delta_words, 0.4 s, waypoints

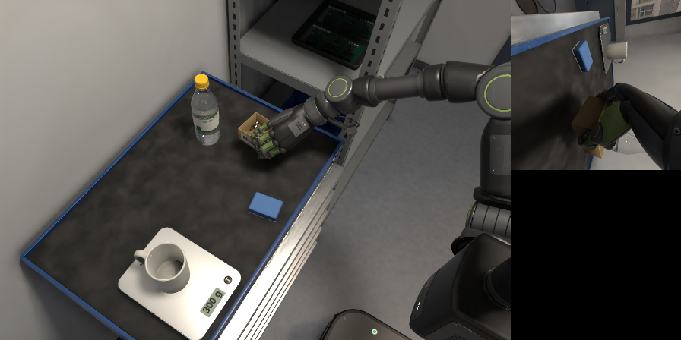R 54 835 603, -49 77 41, -64 0 -77, 67, tips 16 7 113, 25 93 112, 6 86 114, -12 88 111, -28 85 96. Camera 912, 2 85 53, 100 -2 0

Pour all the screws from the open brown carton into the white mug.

R left 2 cw 1 close 15t503522498i499492501m500494499r500498500l500501499
